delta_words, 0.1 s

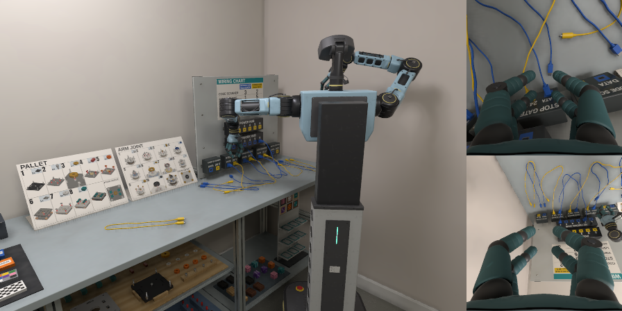R 536 96 1818, -32 81 49, -84 0 -55, 25, tips 19 -20 131, 19 20 131, -19 20 131, -19 -20 131. L -1 478 1846, 1 100 -1, -93 0 -38, 25, tips 19 20 131, 19 -21 131, -19 -20 131, -19 20 131. Base. Camera 626, -1 25 97, 100 2 0

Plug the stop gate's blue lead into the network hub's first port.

R right 1 tipaway 0 open 1t500500500i500500500m500500500r500501500 L left 22 down 49 near 28 tipnear 1 cw 8 open 1t500500500i500500500m500500500r500500500 B500500500
